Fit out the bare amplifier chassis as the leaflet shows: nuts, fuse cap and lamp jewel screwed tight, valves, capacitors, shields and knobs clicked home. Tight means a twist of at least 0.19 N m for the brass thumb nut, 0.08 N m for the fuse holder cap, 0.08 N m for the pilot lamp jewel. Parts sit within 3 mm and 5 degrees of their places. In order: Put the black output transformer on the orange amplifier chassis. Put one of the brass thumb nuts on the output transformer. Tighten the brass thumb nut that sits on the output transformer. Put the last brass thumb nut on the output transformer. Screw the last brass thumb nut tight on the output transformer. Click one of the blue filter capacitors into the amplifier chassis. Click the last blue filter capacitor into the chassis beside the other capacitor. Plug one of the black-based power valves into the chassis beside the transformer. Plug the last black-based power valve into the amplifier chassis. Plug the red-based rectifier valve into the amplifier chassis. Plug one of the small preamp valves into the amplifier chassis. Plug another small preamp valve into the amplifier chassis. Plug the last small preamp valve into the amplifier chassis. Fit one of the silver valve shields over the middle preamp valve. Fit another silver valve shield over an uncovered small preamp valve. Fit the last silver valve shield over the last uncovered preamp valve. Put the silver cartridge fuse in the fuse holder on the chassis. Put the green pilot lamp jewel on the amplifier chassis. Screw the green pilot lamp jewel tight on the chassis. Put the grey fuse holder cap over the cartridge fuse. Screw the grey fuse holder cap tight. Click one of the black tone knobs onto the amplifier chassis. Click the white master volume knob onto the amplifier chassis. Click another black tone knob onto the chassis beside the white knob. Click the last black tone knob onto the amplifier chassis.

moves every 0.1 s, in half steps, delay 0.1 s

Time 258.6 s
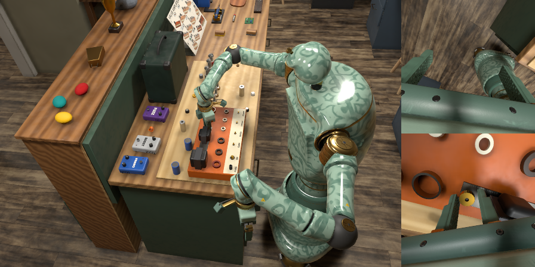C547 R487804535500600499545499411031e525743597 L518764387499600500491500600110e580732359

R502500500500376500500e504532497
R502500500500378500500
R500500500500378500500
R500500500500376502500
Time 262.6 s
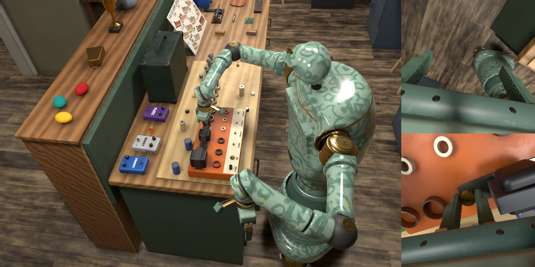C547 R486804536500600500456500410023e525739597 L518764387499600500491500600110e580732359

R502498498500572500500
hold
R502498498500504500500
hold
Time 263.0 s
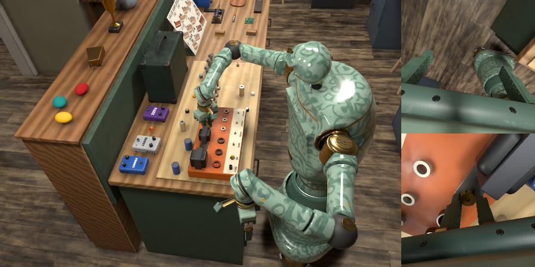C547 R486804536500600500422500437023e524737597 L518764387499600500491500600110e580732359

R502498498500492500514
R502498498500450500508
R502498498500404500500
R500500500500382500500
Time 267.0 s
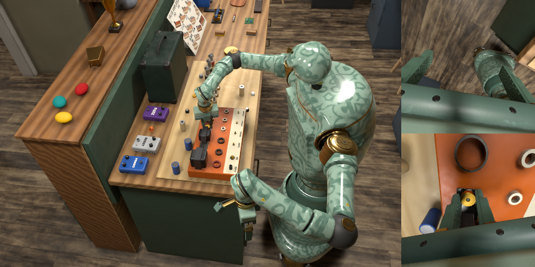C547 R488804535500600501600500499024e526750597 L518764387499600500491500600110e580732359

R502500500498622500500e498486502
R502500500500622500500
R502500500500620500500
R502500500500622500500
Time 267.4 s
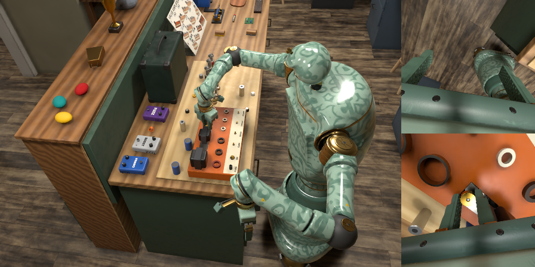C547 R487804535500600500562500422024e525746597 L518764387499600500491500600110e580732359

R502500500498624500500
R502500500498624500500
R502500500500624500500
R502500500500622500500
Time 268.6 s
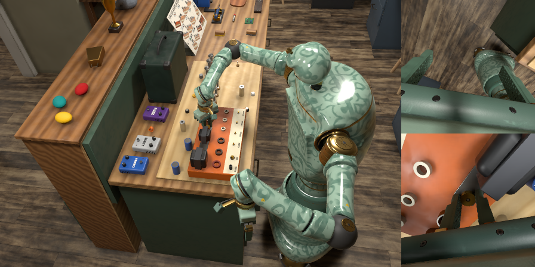C547 R486804536499600500424499435024e524736597 L518764387499600500491500600110e580732359

R502500500500376500500
R500498500500378500500
R500498500500378500500
R500498500500378500500
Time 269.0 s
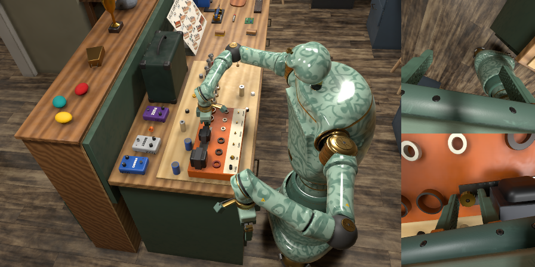C547 R487804535500600499502499400032e525741597 L518764387499600500491500600110e580732359

R500500502500378500500
R500500502500378500500
R500500500500378500500
R502500500500378500500
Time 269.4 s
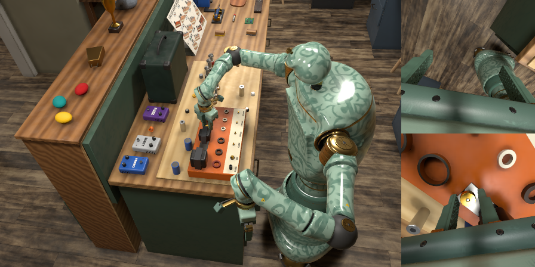C547 R487804535501600499579499439032e525746598 L518764387499600500491500600110e580732359

R502500500500378500500
R500500500500378502500
R500500500500378502500e503530495
R500500500500378500500
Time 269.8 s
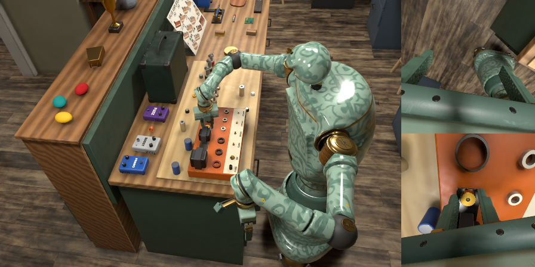C547 R488804535501600500597499524032e526751597 L518764387499600500491500600110e580732359

R502500500500378500500
R500498500500376502500
R500498500500378502500
R502500500500376500500
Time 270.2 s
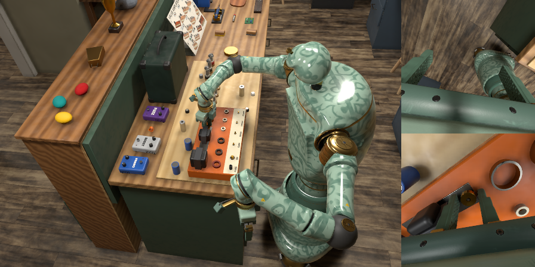C547 R488804536500600500542500591032e526756596 L518764387499600500491500600110e580732359

R502500502500378500500e507532491
R500498502500378500500
R500500500500380502500
R502500500500378502500
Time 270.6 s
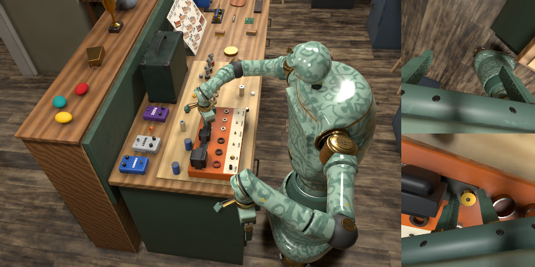C547 R488804537500600500454500589032e527762595 L518764387499600500491500600110e580732359

R502500500500378500500e506532487
R500500500500394500480
R500500500500478500500
R502500500500568500500
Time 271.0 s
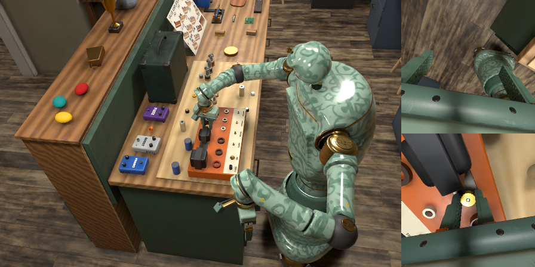C547 R487804537499600500405499532023e529769592 L518764387499600500491500600110e580732359

R502500500500614500500
R502500500500622500500e494472511
R502498500500624500500
R502498500500622500500
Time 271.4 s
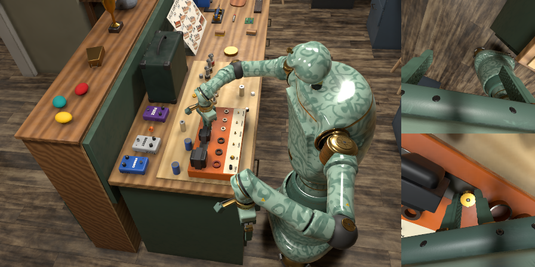C547 R488804537499600500457499590022e528764594 L518764387499600500491500600110e580732359

R502498500500622500500
R502498500500624500500
R502500500500622500500e497478505
R502500500500622500500
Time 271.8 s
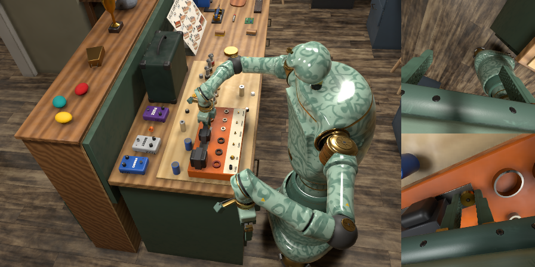C547 R488804536500600501543499590022e527757596 L518764387499600500491500600110e580732359

R502500500500624500500
R502500500500622500500
R502500500500624500500
R502500500500622500500
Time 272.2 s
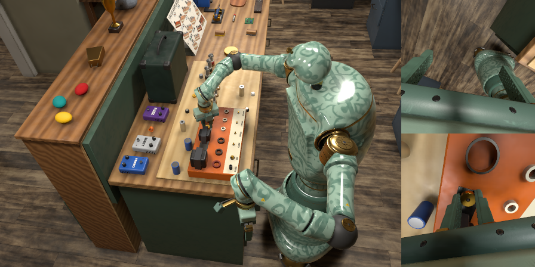C547 R488804535500600501598499522022e526752597 L518764387499600500491500600110e580732359

R502500500500622500500
R502500498500624500500
R502500498500622500500
R502500498500622500500
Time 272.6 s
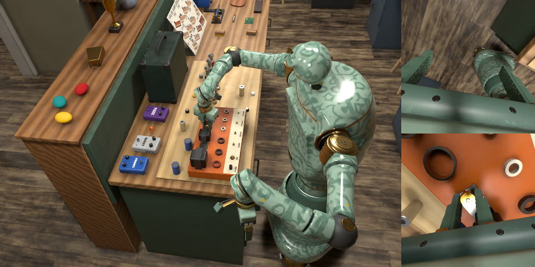C547 R487804535501600500578499437022e525747597 L518764387499600500491500600110e580732359

R502500500500622500500
R502500500500624500500e500484502
R500500500500624500500
R500500500500622500500
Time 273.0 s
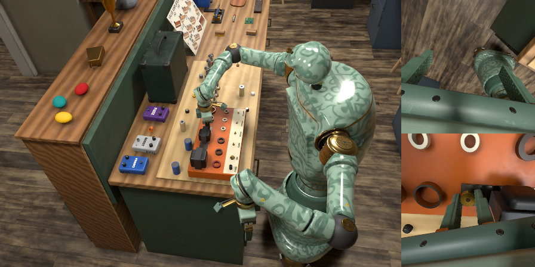C547 R487804536501600500499500400022e525742597 L518764387499600500491500600110e580732359

R500500500500622500500
R502500500500614500500
R502500500500572500500
R502500500500528500500
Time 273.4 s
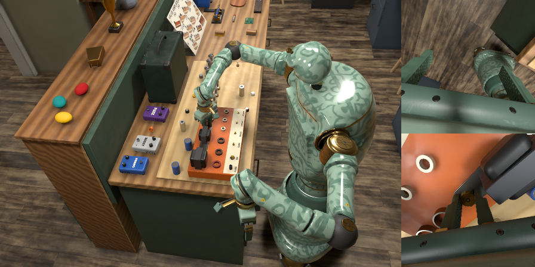C547 R486804536500600499426500433022e525737597 L518764387499600500491500600110e580732359

hold
hold
R502500500500450500515
R502500500500400500509
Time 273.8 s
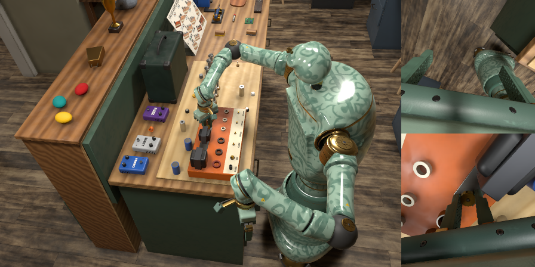C547 R486804536500600499424500435023e525737597 L518764387499600500491500600110e580732359

R500500500500378502500
R498498500500376502500
R500498500500378500500
R500498502500376500500
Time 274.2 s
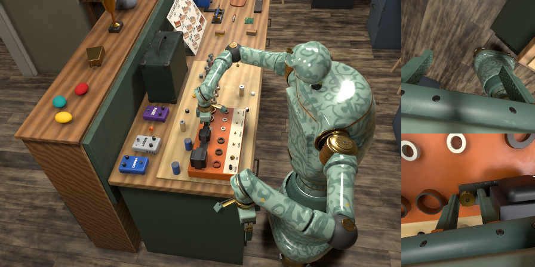C547 R486804535500600499502499400031e525741597 L518764387499600500491500600110e580732359

R500500502500376500500
R500500502500378500500
R502500500500378500500
R502500500500376500500
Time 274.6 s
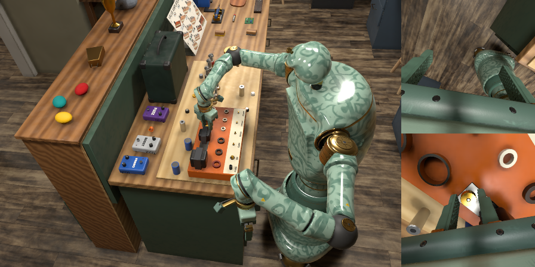C547 R487804535501600499579499439031e525746598 L518764387499600500491500600110e580732359

R502500500500376502500
R500500500500376502500
R502498500502378500500e503530495
R502498500502378500500
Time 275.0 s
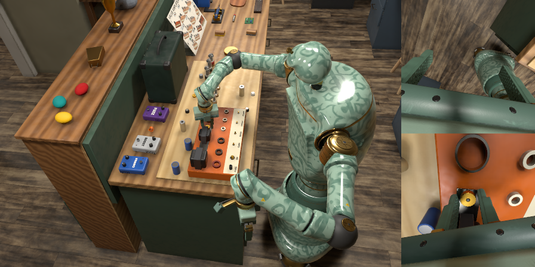C547 R488804535501600500597499524031e526751597 L518764387499600500491500600110e580732359

R502500500500378500500
R500500500500376500500
R500500500500376500500
R500500500498378500500
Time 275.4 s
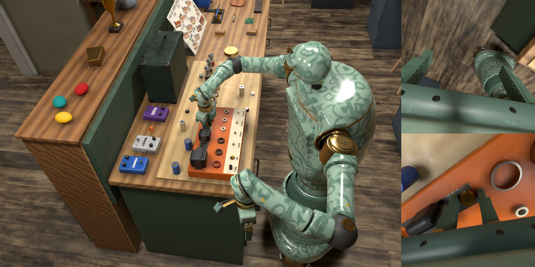C547 R488804536501600501541499591031e526757596 L518764387499600500491500600110e580732359

R502500500498380500500
R502500502500378502500
R502500500500376502500e504532489
R500500500500378500500
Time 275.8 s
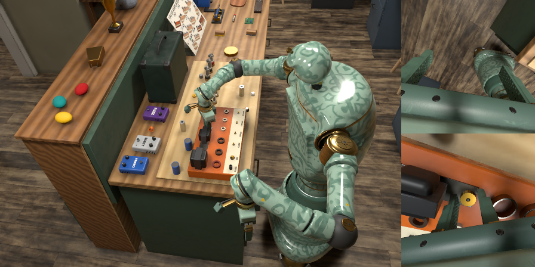C547 R488805537499600501455499589031e528762595 L518764387499600500491500600110e580732359

R500500500500378500500
R500498500500396500481
R502500500500478500500e501510496
R500500500500566500500
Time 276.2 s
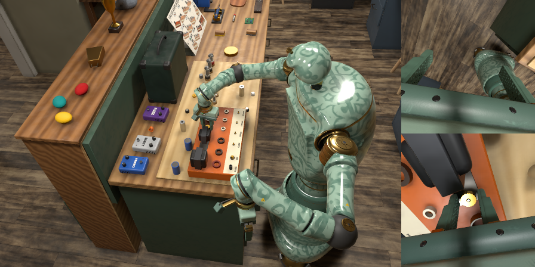C547 R487804537500600500405500532024e528768593 L518764387499600500491500600110e580732359

R502500500500614500500
R502500500500624500500
R502500500500622500500
R502500500500622500500e495476505
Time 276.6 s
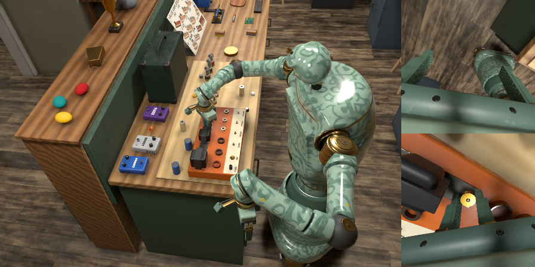C547 R488805537499600500457500590024e528763595 L518764387499600500491500600110e580732359

R502500500500622500500
R502500500500622500500
R502500500500624498500
R502500500500622498500
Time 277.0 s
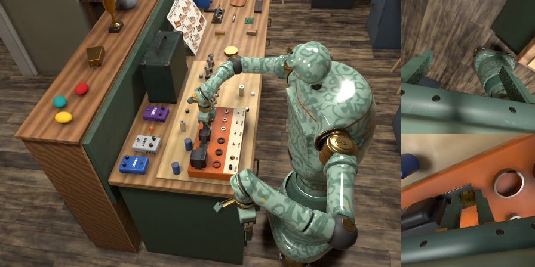C547 R488805536500600501544499590024e527758596 L518764387499600500491500600110e580732359

R502500500500622500500
R502500500500622500500
R502500500500622500500
R502500498500620500500
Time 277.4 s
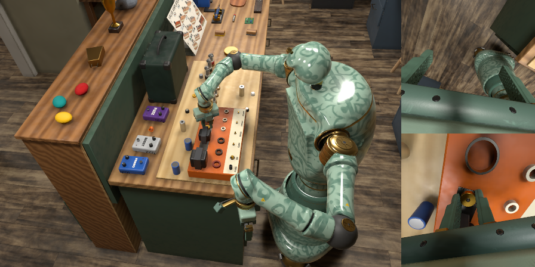C547 R488805535500600500598500522024e526752597 L518764387499600500491500600110e580732359

R502500498500622500500
R500500498500622500500
R502500500500622500500e498484500
R502500500500624500500
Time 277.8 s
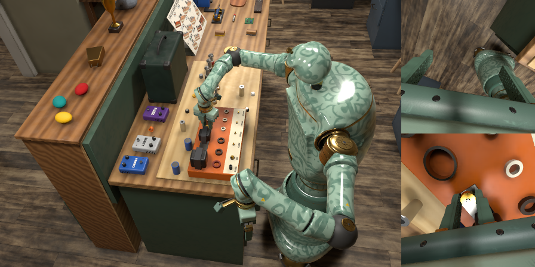C547 R487805535501600500578500438024e525747597 L518764387499600500491500600110e580732359

R502500500500622500500
R502500500500624500500
R502500500500624500500
R500500500500624500500
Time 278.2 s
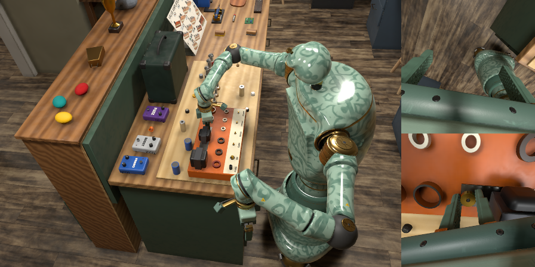C547 R487805536500600500500500400024e525742597 L518764387499600500491500600110e580732359

R500500500500624500500
R500498500500614502500
R500498500500574502500
R500498500500532500500
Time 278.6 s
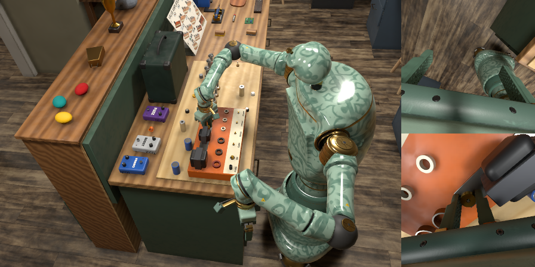C547 R487805536500600500427500432024e524737597 L518764387499600500491500600110e580732359

hold
hold
R500498500500548500500
R500498502500590500500
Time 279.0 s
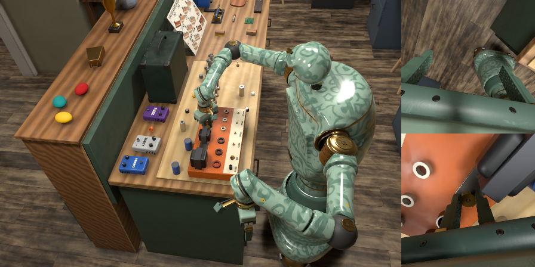C547 R487805536500600500421500439024e524737597 L518764387499600500491500600110e580732359

R500498502500572502500
R502498500500528502500
R502498500500504500500
hold
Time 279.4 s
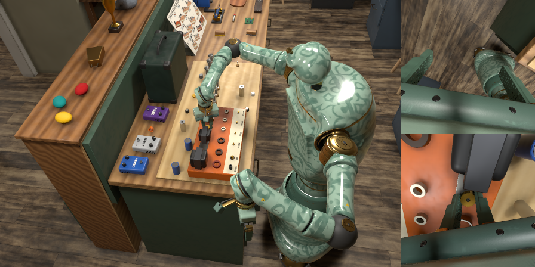C547 R487805537499600500403499476023e524734597 L518764387499600500491500600110e580732359

hold
R502498500500498500516
hold
hold
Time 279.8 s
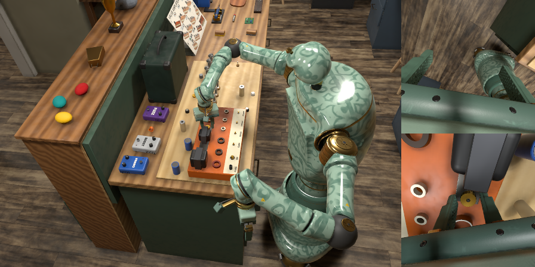C547 R487805537500600500403499476038e524734597 L518764387499600500491500600110e580732359

hold
R500494502
R500472510500494500500
R496448525500480500500
R490446559500450500500
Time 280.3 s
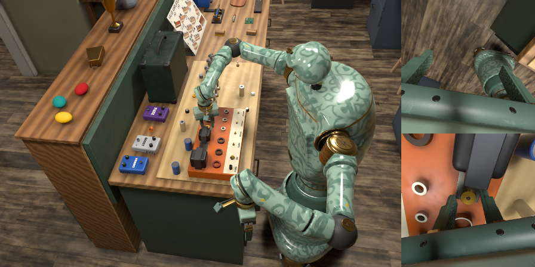C547 R487802537499600500403499474038e525733597 L518764387499600500491500600110e580732359

R482460593500422500505
R475488612500406500500
R471512615500400500500
R472522617502398500500
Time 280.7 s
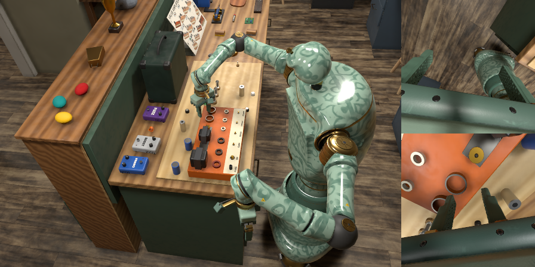C547 R483794554499600499428499431043e533733607 L518764387499600500491500600110e580732359

R474522618502398500500
R477522622502398500500
R479522622500398502500
R476522620500400502500
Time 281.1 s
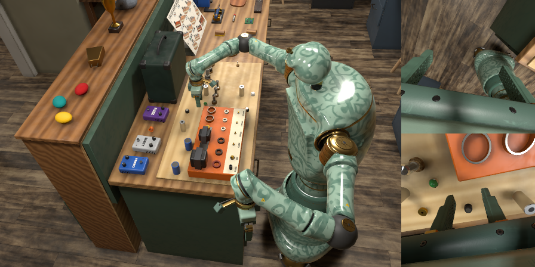C547 R477799578501600499494499400043e540740615 L518764387499600500491500600110e580732359

R474524616502400502500
R474530608502404502500
R478538597500414502500
R487544565500442502500
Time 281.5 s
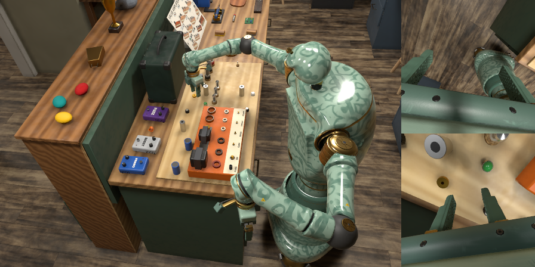C547 R472804602501600499561499421043e543745617 L518764387499600500491500600110e580732359

R494542534502470502500
R496532511502488502500
R498518502
hold
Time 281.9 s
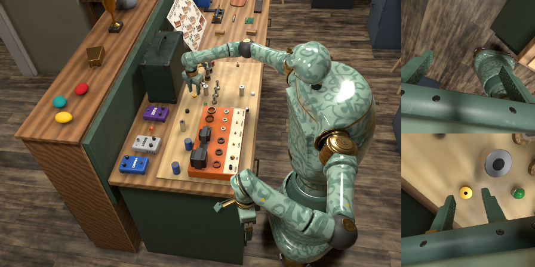C547 R471813612501600499581499441043e543749616 L518764387499600500491500600110e580732359

hold
hold
hold
R496518501
R494532501
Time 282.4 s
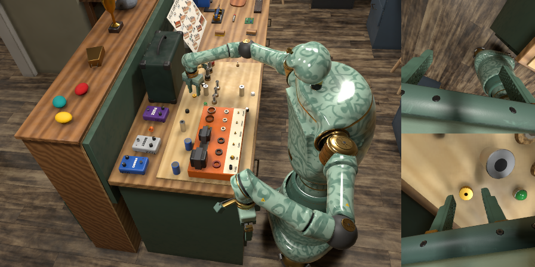C547 R471814612500600499581499441043e543749616 L518764387499600500491500600110e580732359

R494528501
R496512501
hold
R502500500
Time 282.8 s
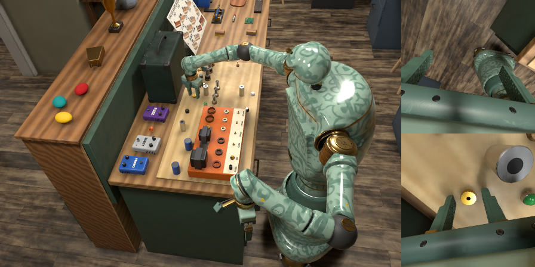C547 R469819612501600499581499441043e541752614 L518764387499600500491500600110e580732359

R502500500502500500469
hold
R500498500
hold
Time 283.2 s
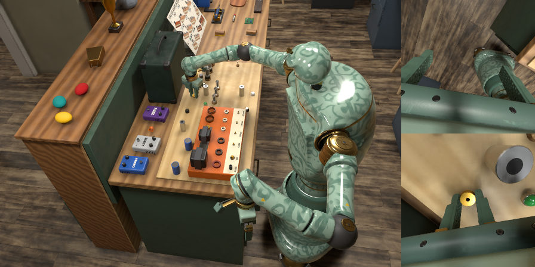C547 R470819612501600500581500441024e541752614 L518764387499600500491500600110e580732359

hold
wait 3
R503472483498488500500
R503446461498476500500
R508438428500454500500
